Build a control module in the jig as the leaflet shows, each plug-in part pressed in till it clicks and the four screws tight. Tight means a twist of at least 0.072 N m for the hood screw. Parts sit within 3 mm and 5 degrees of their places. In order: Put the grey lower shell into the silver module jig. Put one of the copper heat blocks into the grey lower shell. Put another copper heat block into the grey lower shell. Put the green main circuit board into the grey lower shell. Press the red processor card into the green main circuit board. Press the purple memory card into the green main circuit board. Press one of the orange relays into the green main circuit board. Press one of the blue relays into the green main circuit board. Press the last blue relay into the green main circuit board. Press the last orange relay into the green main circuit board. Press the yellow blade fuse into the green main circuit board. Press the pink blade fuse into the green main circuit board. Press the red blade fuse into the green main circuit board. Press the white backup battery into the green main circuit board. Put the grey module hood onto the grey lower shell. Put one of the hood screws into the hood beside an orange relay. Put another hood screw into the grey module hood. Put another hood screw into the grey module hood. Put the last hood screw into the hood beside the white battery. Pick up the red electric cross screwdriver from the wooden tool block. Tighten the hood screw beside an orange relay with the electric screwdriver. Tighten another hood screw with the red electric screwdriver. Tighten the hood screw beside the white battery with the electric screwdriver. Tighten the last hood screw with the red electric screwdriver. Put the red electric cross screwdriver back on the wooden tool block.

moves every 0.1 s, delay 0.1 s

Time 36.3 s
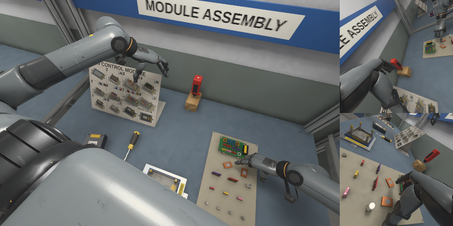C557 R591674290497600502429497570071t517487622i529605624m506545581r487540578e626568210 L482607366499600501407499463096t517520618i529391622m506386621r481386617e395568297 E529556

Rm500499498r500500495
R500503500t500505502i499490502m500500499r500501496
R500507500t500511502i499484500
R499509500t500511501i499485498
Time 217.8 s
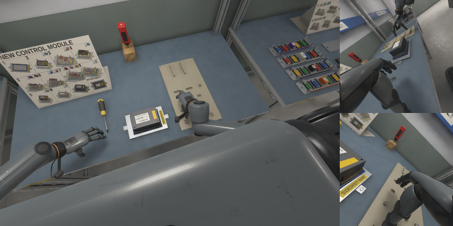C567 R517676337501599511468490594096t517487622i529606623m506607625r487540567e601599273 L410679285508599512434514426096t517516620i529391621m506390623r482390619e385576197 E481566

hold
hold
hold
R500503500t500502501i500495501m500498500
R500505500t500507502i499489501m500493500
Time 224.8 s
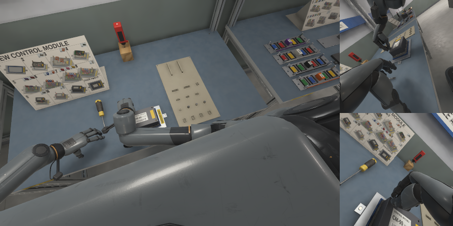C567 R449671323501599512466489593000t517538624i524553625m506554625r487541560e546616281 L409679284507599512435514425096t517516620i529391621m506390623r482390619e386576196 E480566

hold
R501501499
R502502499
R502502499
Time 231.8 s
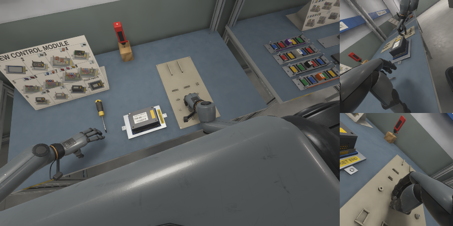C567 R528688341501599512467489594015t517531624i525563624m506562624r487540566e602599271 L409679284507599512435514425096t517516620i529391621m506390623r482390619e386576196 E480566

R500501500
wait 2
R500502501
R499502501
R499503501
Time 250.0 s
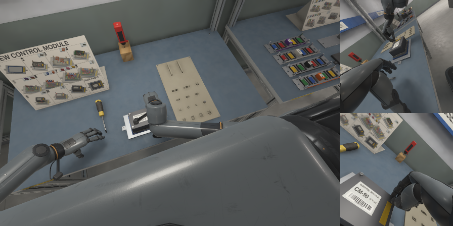C567 R478672333501599512466489594000t517539624i524554625m506554625r487541560e572614281 L409679284507599512435514425096t517516620i529391621m506390623r482390619e386576196 E480566

hold
R500501500
hold
R500500500
hold
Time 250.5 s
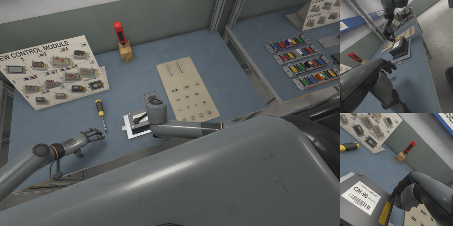C567 R478672333501599512466489594000t517539624i524554625m506554625r487541560e572614281 L409679284507599512435514425096t517516620i529391621m506390623r482390619e386576196 E480566

hold
R500499500
R499498499
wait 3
R500502500
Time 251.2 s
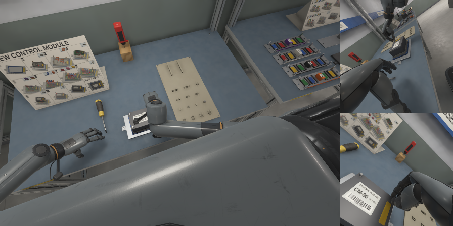C567 R478671333501599512466489594000t517539624i524554625m506554625r487541560e572614281 L409679284507599512435514425096t517516620i529391621m506390623r482390619e386576196 E480566

R501503500
R501502500
R501502501
R500503500
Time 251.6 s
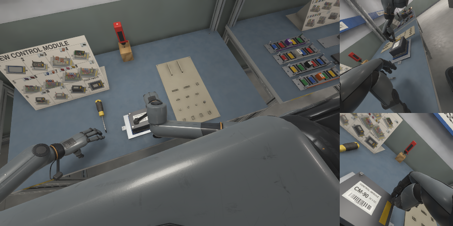C567 R478672333501599512466489594000t517539624i524554625m506554625r487541560e572614281 L409679284507599512435514425096t517516620i529391621m506390623r482390619e386576196 E480566

hold
hold
hold
hold
Ri500498499r500501500
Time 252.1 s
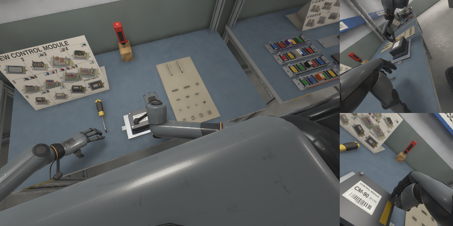C567 R478673333501599512466489594000t517539623i524554625m506554625r487541560e572614281 L409679284507599512435514425096t517516620i529391621m506390623r482390619e386576196 E480566

Rt500502499i500500499m500500499r500500501
Rt500497500i500504500m500504500r500499504
Rt500493500i501506500m500507499r500500506
Ri501506500m500506499r500499505
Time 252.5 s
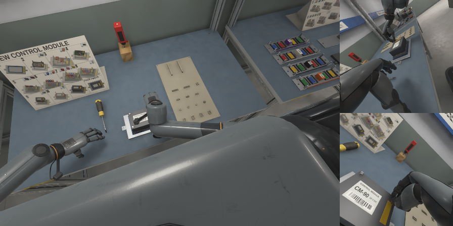C567 R478673333501599512466489594002t517538623i524557624m506557625r487541562e572614281 L409679284507599512435514425096t517516620i529391621m506390623r482390619e386576196 E480566

Rt500492501m500505500r500500503
Rm500502500
Rt500494501r500500501
hold
hold
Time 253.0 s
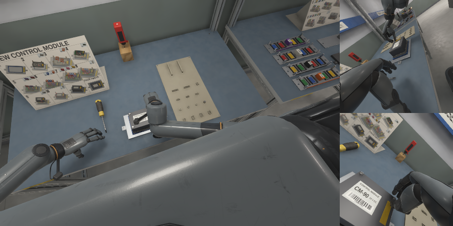C567 R478673333501599512466489594013t517532623i525562624m506562624r487540567e572614281 L409679284507599512435514425096t517516620i529391621m506390623r482390619e386576196 E480566

hold
Rt499496501
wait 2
R501491500
R503481501t500496500i500501500m500501500
R511477503t501500500
R522481505t501502499e522491501
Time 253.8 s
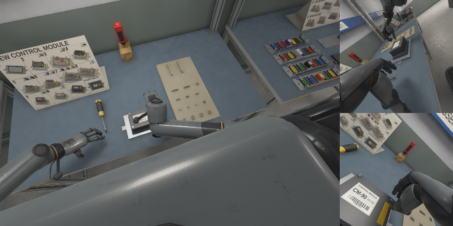C567 R478670333501599512466489594017t516529624i525562624m506562624r487540567e573613281 L409679284507599512435514425096t517516620i529391621m506390623r482390619e386576196 E480566

R536493508e532487499
R546504511t500502500e538484495
R551509512e539481493
R551508511e538478492
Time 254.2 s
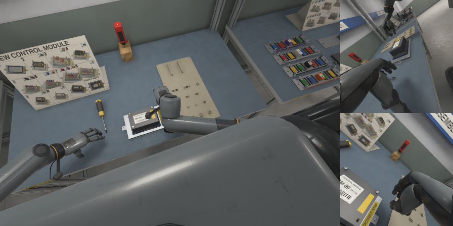C567 R493665336501599512466489594016t517530623i525563624m506563624r487540567e586608280 L409679284507599512435514425096t517516620i529391621m506390623r482390619e386576196 E480566

R550508510e535477491
R550507510e532475491
R550507511e529474492
R550507512e527474493
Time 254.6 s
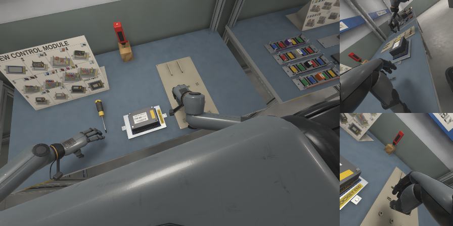C567 R512668341501599512466489593016t517531624i525563624m506563624r487540567e601598276 L409679284507599512435514425096t517516620i529391621m506390623r482390619e386576196 E480566

R550508512e523476493
R550509512e520477492
R548509510e516480492
R543510509e511485492
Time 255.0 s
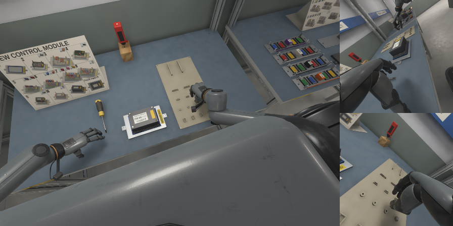C567 R537672347501599512466489594015t517531624i525563624m506563624r487540567e611587273 L409679284507599512435514425096t517516620i529391621m506390623r482390619e386576196 E480566

R530513506e504495493
R518517503e498505494
R508520502
R503521501
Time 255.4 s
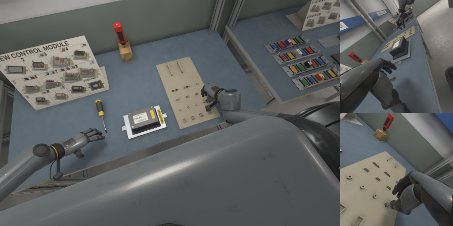C567 R550677350501599512466489594015t517531624i525563624m506563624r487540567e614585271 L409679284507599512435514425096t517516620i529391621m506390623r482390619e386576196 E480566

R500517500
R500513500
R500507500
hold
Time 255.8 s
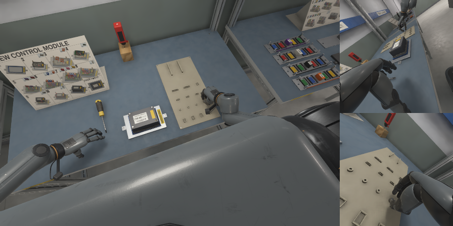C567 R551686350501599512466489594015t517531624i525563624m506563624r487540567e610590269 L409679284507599512435514425096t517516620i529391621m506390623r482390619e386576196 E480566

hold
R500503500
R499506500
R499507500
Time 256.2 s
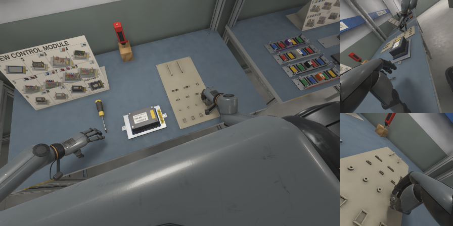C567 R551687350501599512466489594015t517531624i525563624m506563624r487540567e610591268 L409679284507599512435514425096t517516620i529391621m506390623r482390619e386576196 E480566

R500506500
hold
hold
hold
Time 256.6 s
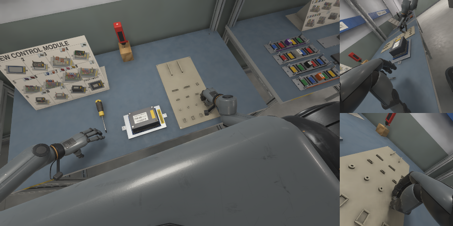C567 R551689350501599512466489594015t517531624i525563624m506563624r487540567e609593268 L409679284507599512435514425096t517516620i529391621m506390623r482390619e386576196 E480566

R501502500
R501503500
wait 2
R501503501
R501504501499501501500
hold
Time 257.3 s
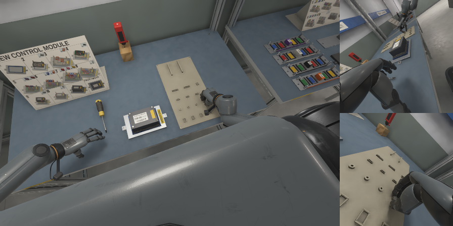C567 R551689350501599512467489594015t517531624i525563624m506563624r487540567e609593269 L409679284507599512435514425096t517516620i529391621m506390623r482390619e386576196 E480566

R501504500500500500500
hold
Rt499500500
Rt500502500i500498500m500498500
Rt500505500i500496500m500496500
hold
Rt500505500i500496500m500496500
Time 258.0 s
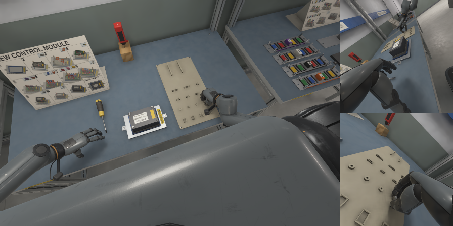C567 R551689350500599511467489594013t517532624i525561624m506561624r487540567e609593269 L409679284507599512435514425096t517516620i529391621m506390623r482390619e386576197 E480566

Rt500505500i500496500m500496500
Rt500505500i500496500m500496500
Rt500506500i500495500m500495500
Ri500495500m500495500
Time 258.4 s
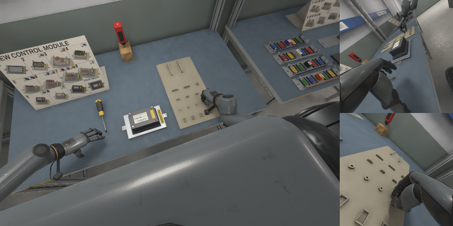C567 R551689350500599511467489594004t517536624i524557625m506557625r487540567e609593269 L409679284507599512435514425096t517516620i529391621m506390623r482390619e386576196 E480566

Rt500503499i500499500m500499500
Rt501507497i500498498m500498498r500500498
Rt501508497r500500497
Ri500498499
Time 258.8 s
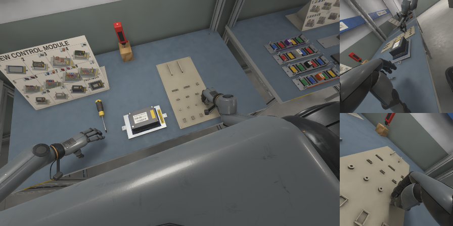C567 R551689350500599512467489594002t516537624i524555625m506556625r487540567e609593269 L409679284507599512435514425096t517516620i529391621m506390623r482390619e386576196 E480566

R501502500t501506498r500500497
R500500500r500500497
R500496501
R500491500t500505499i500497499r500501498
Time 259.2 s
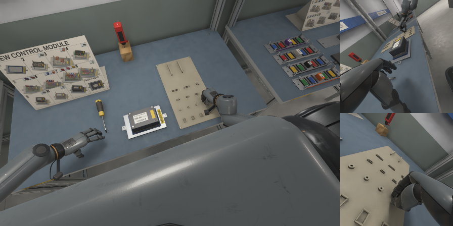C567 R551689350500599511467489594001t517539623i524556625m506556624r487540563e609593268 L409679284507599512435514425096t517516620i529391621m506390623r482390619e386576196 E480566

R500482500t500505499r500501498
R497475498t500504499i500498499m500498499e512481507
R484475493e509485507
R471479487r500500501e503495504
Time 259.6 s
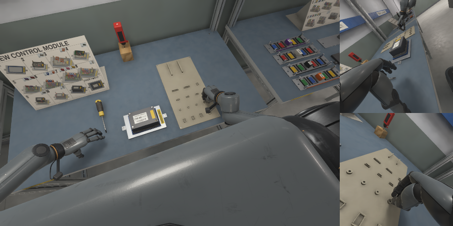C567 R551682350500599512467489594000t517540623i524555624m506556624r487541560e612587270 L409679284507599512435514425096t517516620i529391621m506390623r482390619e386576196 E480566

R461483481e496505502
R456487478e491513500
R454489476e487518499
R454489476t500505498r500500499e484521499
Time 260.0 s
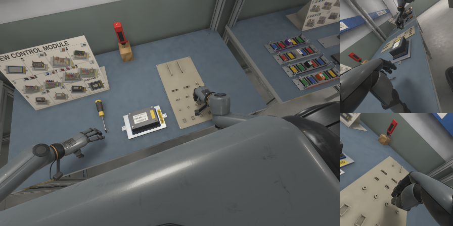C567 R538674343500599512467489594000t517540623i524555624m506556624r487541561e611589271 L409679284507599512435514425096t517516620i529391621m506390623r482390619e386576196 E480566

R453489475e481523498
R453490475e477525498
R452490476e474525498
R452491476e470525499
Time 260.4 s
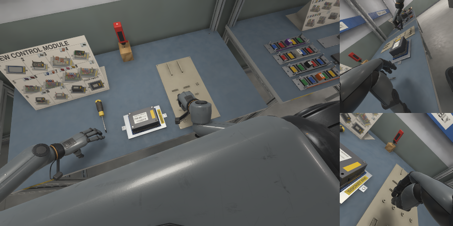C567 R515669331500599512467489594000t517540623i524555624m506556624r487541560e603599270 L409679284507599512435514425096t517516620i529391621m506390623r482390619e386576196 E480566

R451490476e466525499
R452491477e464524499
R458495480e467520499
R466500484e472515499
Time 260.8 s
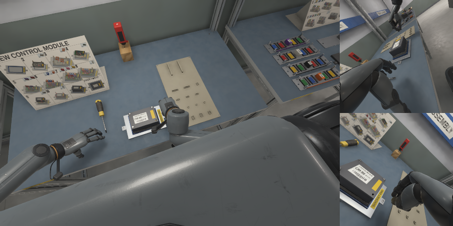C567 R497665321500599512467489594000t517540623i524555624m506556624r487541560e589610269 L409679284507599512435514425096t517516620i529391621m506390623r482390619e386576196 E480566

R479507490
R491514495
R498515499
R500512500
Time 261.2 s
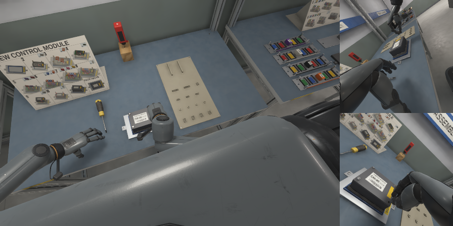C567 R484668315501599512467489594000t517540623i524555624m506556624r487541560e580614268 L409679284507599512435514425096t517516620i529391621m506390623r482390619e386576196 E480566

R500507500
hold
hold
hold
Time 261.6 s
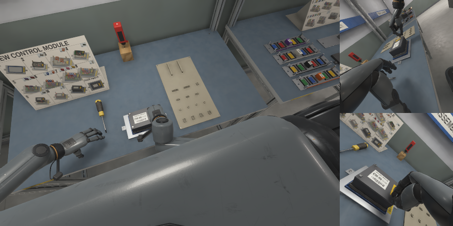C567 R483671315500599511467489594000t517540623i524555624m506556624r487541560e579614268 L409679284507599512435514425096t517516620i529391621m506390623r482390619e386576196 E480566

R502501500
R503501500
R502502500
R501503499
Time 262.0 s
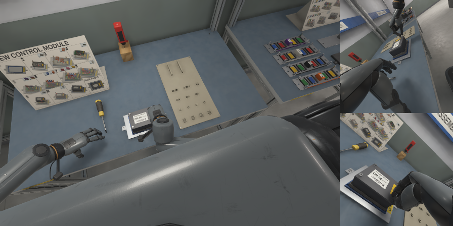C567 R484671315500599511467489594000t517540623i524555624m506556624r487541560e580614268 L409679284507599512435514425096t517516620i529391621m506390623r482390619e386576196 E480566

R500502499
hold
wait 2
R500499500
hold
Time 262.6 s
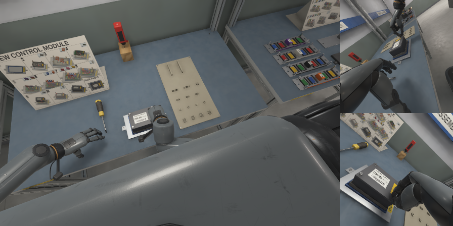C567 R484672315500599511467489594000t517540623i524555624m506556624r487541560e580614268 L409679284507599512435514425096t517516620i529391621m506390623r482390619e386576196 E480566

hold
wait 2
R499502500
R499503500
R499502500
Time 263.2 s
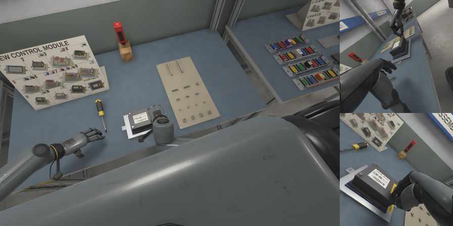C567 R484672315500599511467489594000t517540623i524555624m506556624r487541560e579614268 L409679284507599512435514425096t517516620i529391621m506390623r482390619e386576196 E480566

R500502500
R500502500
R501502500
hold
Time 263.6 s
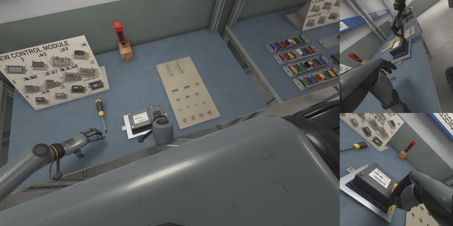C567 R484673315500599511467489594000t517540623i524555624m506556624r487541560e579614268 L409679284507599512435514425096t517516620i529391621m506390623r482390619e386576196 E480566

hold
hold
Rt500503499m500498499
Rt500498500i500502500m500501500r500499503
R500500500t500494500i500505500m500504500r500499505
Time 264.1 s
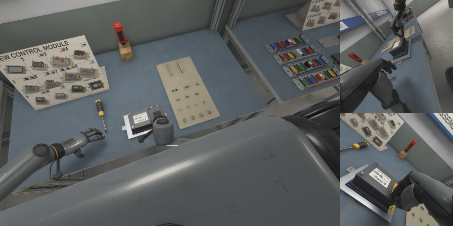C567 R484673315500599511467489594000t517540623i524555624m506556624r487541560e579614267 L409679284507599512435514425096t517516620i529391621m506390623r482390619e386576196 E480566

Rt500493501i501506501m500505500r500500506
Rt500493501i501506501m500505500r500500504
Rt500496500i500503500m500502500
Ri500502500
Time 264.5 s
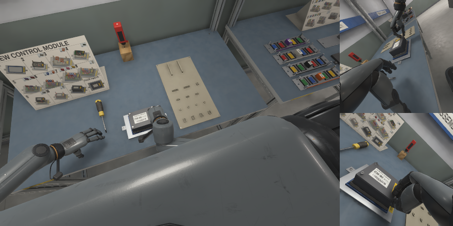C567 R484673315500599511467489594012t517533624i525561625m506562624r487541566e579614267 L409679284507599512435514425096t517516620i529391621m506390623r482390619e386576196 E480566

hold
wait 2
R500492500 L501489500
R500483500 L501477500
R500476499e503498503 L500467500
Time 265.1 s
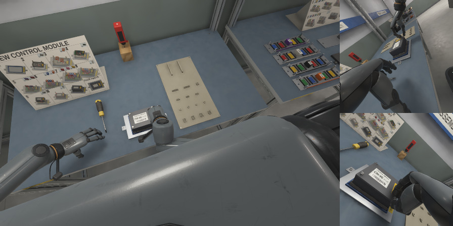C567 R484672315500599511467489594014t517532623i525562625m506561624r487540566e579614267 L409677284507599512435514425096t517516620i529391621m506390623r482390619e385574196 E480566

R500471498e503498504 L499461501
R500466499 L497457503499499500500
R500465500 L494457506499497500500
R501473501 L489457512498494500500e493460507
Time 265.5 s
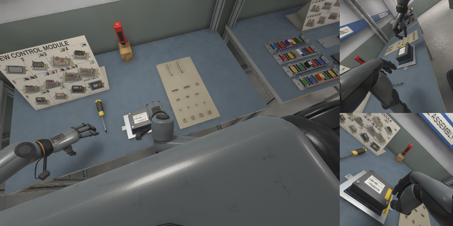C567 R484662314500599512467489594014t517532623i525562625m506561624r487540566e580614268 L409663284507599512435514425096t517516620i529391621m506390623r482390619e381560194 E480566

R501483501 L485456517497492501500
R500492501 L483455519497491502500
L484455519497491502500
L484455520498492501500
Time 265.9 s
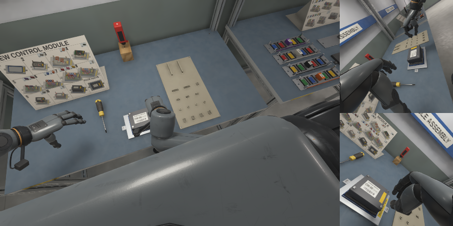C567 R484651315500599511467489594014t517532623i525562625m506561624r487540566e580614268 L402641291504600509444509417096t517516620i529391621m506390623r482390619e379542197 E480566

L483455521498492501500
L482455521497491502500
L483455521497491502500
L484458519497492501500
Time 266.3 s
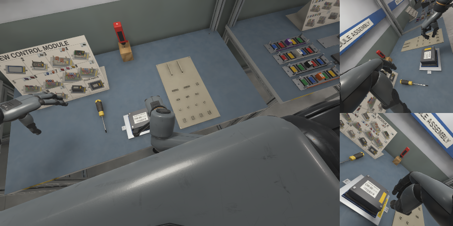C567 R484651315500599511467489594014t517532623i525562625m506561624r487540566e580614269 L394621300501600505456505410096t517516620i529391621m506390623r482390619e381530200 E480566

L485464516498493501500
L489474511498494501500
L493484506499496501500
L497492503
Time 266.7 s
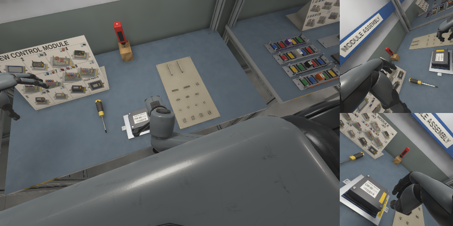C567 R484651315500599511467489594014t517532623i525562625m506561624r487540566e580614268 L388605306499600501466501406096t517516620i529391621m506390623r482390619e382525201 E480566

L499497501
hold
hold
B501500500
